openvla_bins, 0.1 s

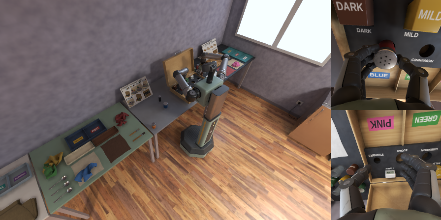R 538 -564 2339, 1 65 76, -74 51 -43, 68, tips 0 -44 145, 23 42 147, 0 42 147, -23 42 147. L 252 -349 2298, -2 63 77, 74 -51 44, 46, tips 0 32 145, 23 -23 146, 0 -32 146, -23 -22 146. Base. Camera 1618, -1 -65 -76

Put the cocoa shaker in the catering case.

128 128 128 128 128 128 140 128 128 128 128 128 128 128 128 128 128 128 128 128 128 128 128 128 128 64 128 128 128 128 128 128 128 128 128 128 128 128 128 128 128
